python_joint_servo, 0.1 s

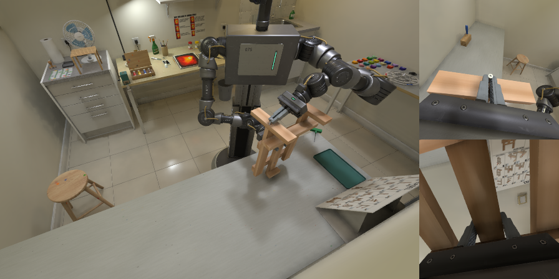R joints 27 8 -89 101 53 -23 13, 480 115 251, 83 56 1, -56 83 0, 48. L joints 81 34 -63 123 -58 -19 -72, 533 21 468, 43 -74 -52, -87 -50 0, 6. Torso joints 885. Base. Camera 1135 -186 975, -69 -6 -73, -7 100 -2
right.servo_j([0.464, 0.132, -1.551, 1.758, 0.927, -0.402, 0.227])
right.gripper.move(0.048)
left.servo_j([1.405, 0.596, -1.099, 2.139, -1.015, -0.330, -1.250])
left.gripper.move(0.006)
torso.move(0.885)
base.move(0.000, 0.000, 0.000)

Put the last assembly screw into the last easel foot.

right.servo_j([0.464, 0.134, -1.552, 1.752, 0.922, -0.409, 0.232])
right.gripper.move(0.038)
left.servo_j([1.403, 0.597, -1.099, 2.135, -1.013, -0.328, -1.256])
left.gripper.move(0.028)
